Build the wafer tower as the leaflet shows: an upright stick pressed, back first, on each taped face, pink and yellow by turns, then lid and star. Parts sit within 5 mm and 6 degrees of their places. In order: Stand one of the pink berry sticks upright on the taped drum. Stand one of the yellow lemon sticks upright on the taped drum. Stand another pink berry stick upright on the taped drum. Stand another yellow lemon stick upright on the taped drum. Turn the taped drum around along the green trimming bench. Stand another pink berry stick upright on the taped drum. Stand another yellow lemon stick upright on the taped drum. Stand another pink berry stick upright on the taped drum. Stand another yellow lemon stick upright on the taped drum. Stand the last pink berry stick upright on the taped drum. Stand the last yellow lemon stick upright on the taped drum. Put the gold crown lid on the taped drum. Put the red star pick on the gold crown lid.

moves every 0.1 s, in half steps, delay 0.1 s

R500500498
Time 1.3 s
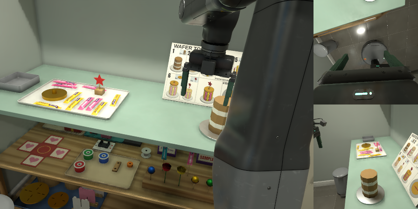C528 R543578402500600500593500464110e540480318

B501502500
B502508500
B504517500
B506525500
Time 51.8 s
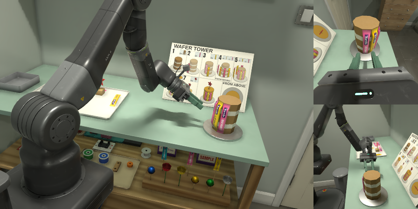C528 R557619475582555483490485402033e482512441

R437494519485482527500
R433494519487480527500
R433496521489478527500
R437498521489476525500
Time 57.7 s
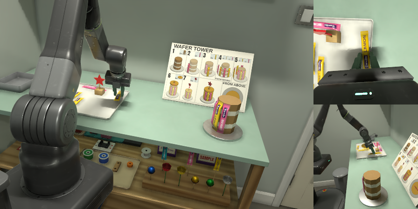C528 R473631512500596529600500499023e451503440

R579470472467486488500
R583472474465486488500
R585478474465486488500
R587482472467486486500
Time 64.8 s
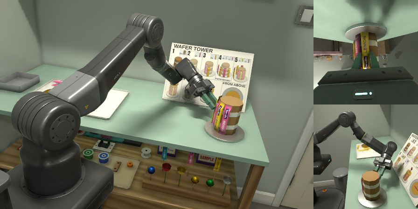C528 R576622479559545433575500566024e495546458

hold
hold
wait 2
R504500496498500500500
R510500492496502500500
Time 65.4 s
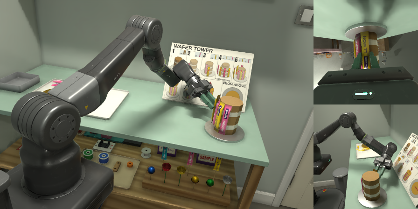C528 R576622479559543432575500566024e496546459

R512500489
R510500490
R506500490
R504498492
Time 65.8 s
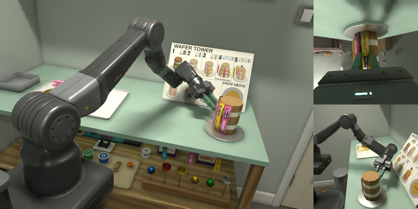C528 R579622477559542431576502565024e497547458

R502498494
R502500494
R500502496
R500504496
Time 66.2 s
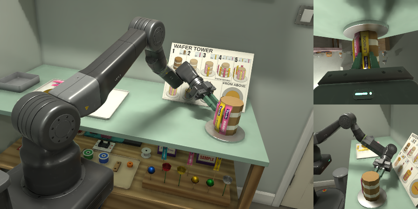C528 R579622476559542431576501565024e498547458

R500506498
R500504498
R500502498
R502502498502500502514
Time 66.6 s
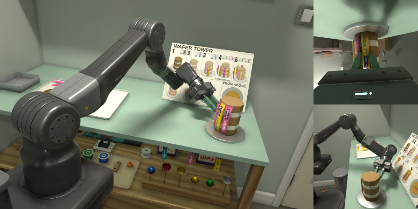C528 R579623476559542431576502565024e498548458

R502502496502500502506
hold
hold
hold
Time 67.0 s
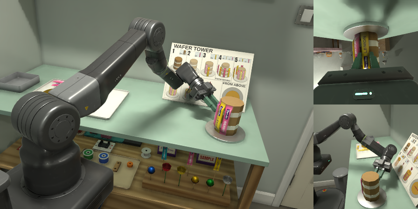C528 R579623476559542431576502565036e498548458

hold
hold
hold
hold
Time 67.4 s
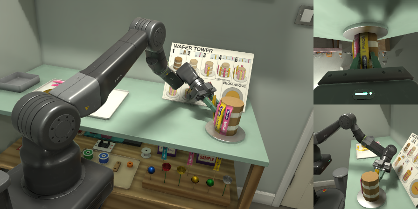C528 R580624476558543431576502565030e498547458

hold
hold
R494508502512500509500
R490518508525500521500
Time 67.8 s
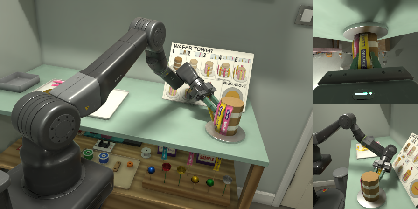C528 R580624476558544432576502565030e498546457

R488520511529500525500
R488520511529500525500
R486520511529500525500
R486518511527500525500
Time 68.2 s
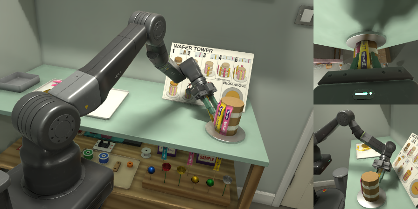C528 R577629479546570446575501566030e498539454

R490510506517500515500
hold
hold
R498500498502500500489
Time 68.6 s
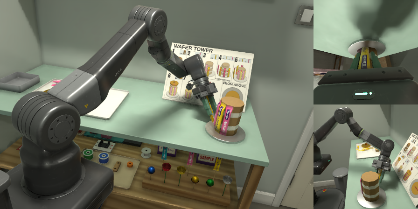C528 R576631480541577451575502566030e498537452

hold
hold
hold
hold
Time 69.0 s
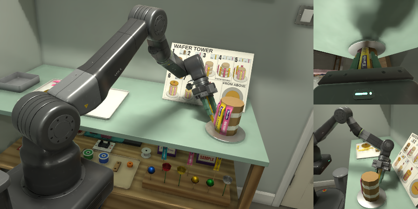C528 R576631480541577452575501566025e498537452

hold
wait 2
R498494500
R494488504
R488480509
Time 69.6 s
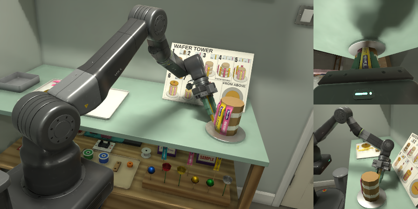C528 R575630480541577452575501566025e498537452

R485476513
R487480513506502500500
R488484511514502497500
R484486509520500497500
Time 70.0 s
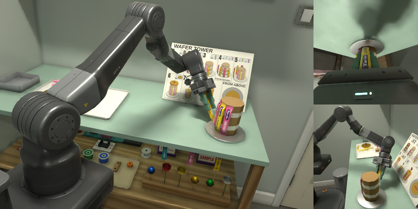C528 R573626483541579455576497565025e495533451

R479488511524500499500
R473490513530502499500
R467490514534504500500
R465492512536504500500
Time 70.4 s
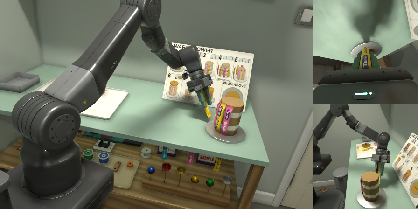C528 R566624486541588475577481561025e491523446

R467496512536506500500
R464498510536506502500
R464498510536508504500
R462498510534510504500
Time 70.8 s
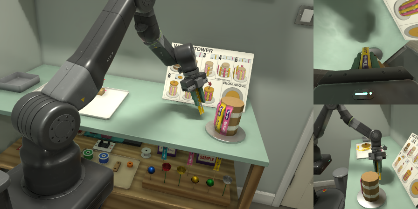C528 R560624488540592495580468551025e486513439

R462500510534510504500
R460502510534510506500
R462500508534510506500
R462500508534512506500
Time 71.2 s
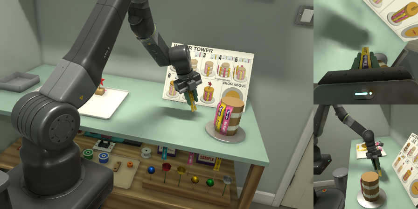C528 R552624491536592516585460535025e483507434

R464500506532514508500
R464500508532514508500
R462504508533514510500
R460506510533514510500
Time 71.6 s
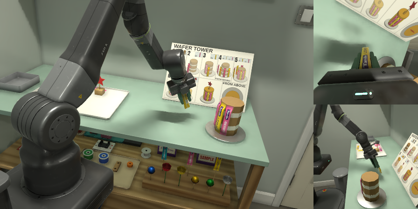C528 R543625493533587537591460512025e480504431

R460506510531514511500
R464504506531514511500
R466504504531514511500
R460506506531514513500
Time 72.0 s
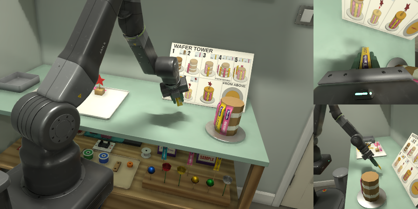C528 R536626494532580551594466495025e479503431

R458506508531514515500
R458506508531514515500
R462508508531516515500
R464512504529516515500
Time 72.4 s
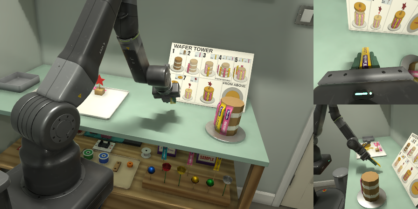C528 R528628496530570565595480478025e478504434

R464514502529514515500
R470516501527514513500
R478518501523514511500
R482520501516510509500
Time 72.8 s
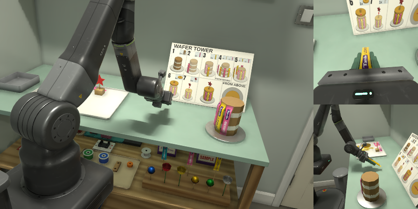C528 R521632497532558575593496463025e478509440

R486522503512506507500
R494522500506504504500
R500520498
R500512498
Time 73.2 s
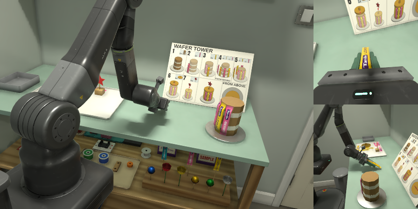C528 R520637497532556576592500461025e479514445

R498506498
R498506498
R498506496
R498504496
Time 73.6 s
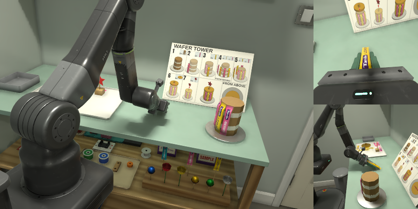C528 R520638497532556576592500461025e480516446

R498502496500500500519
R498502496
hold
hold
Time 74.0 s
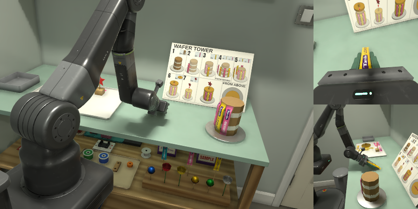C528 R520639497532556577592500461032e480516446

hold
hold
hold
hold
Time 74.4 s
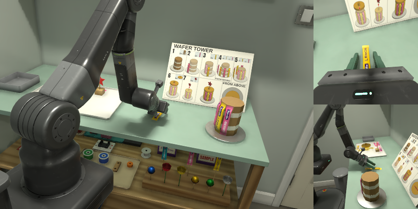C528 R520639497532556576592500461044e480516446

hold
R498492494
R496484490
R493474488
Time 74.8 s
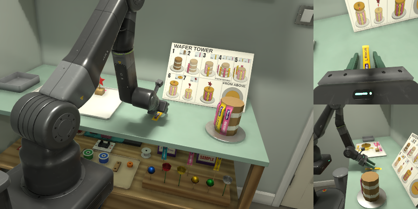C528 R519637496532556576592500461044e479515445

R491470488
R494478490492500500500
R498488492482502503500
R500490496476502507500
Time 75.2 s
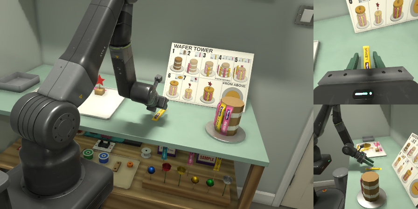C528 R518633494532561572592498461044e476508440

R500490494472502509492
R498488490469500512500
R495488488469500514500
R499490488477500511500
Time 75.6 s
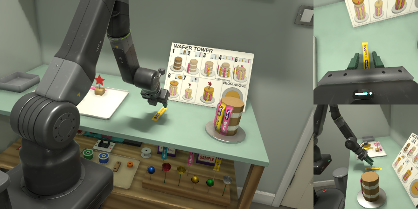C528 R518631492526578556592497461036e472501433

R500496492484500509500
R502496494490500506500e512500493
R500496494492500506500
R494498494492500508500
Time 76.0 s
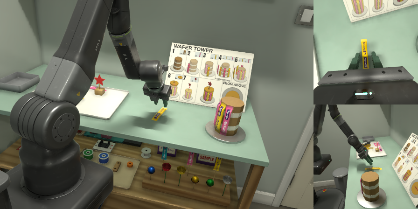C528 R518630491523584549592498460036e473501431

R494498496494500506500
R496500496
R498500496498498504500
R498500496
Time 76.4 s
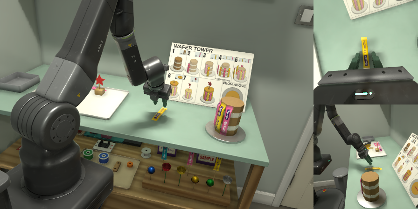C528 R518630491520587546592500461036e477501429

R498498496498500502500
hold
hold
hold
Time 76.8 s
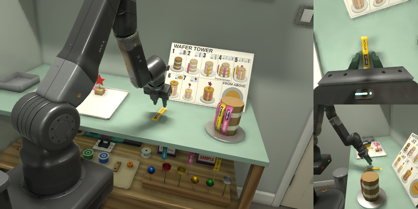C528 R517630490519587545592500461036e479501428

R498506496504500502500
R496514492510498502500
R492518490510498502500
R492516490510500500500
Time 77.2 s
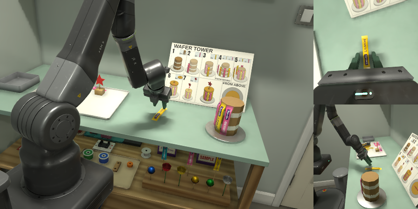C528 R517633489517585550592504462036e477502431

R496514490510500500500
R496514490510500502500
R498512496
R498510502
